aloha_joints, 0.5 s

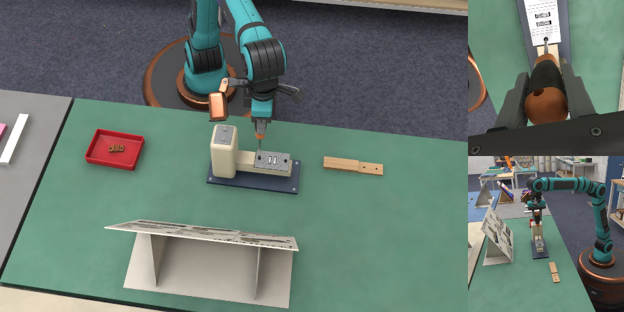R joints -24 13 69 0 98 110, 723 290 241, 0 0 -100, 100 7 0, 33. Camera 1518 351 1295, -54 -9 -83, -14 99 -2
[-0.412, 0.234, 1.196, 0.001, 1.704, 1.914, 0.30]

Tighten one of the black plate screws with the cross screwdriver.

[-0.415, 0.235, 1.180, -0.005, 1.719, 1.241, 0.01]
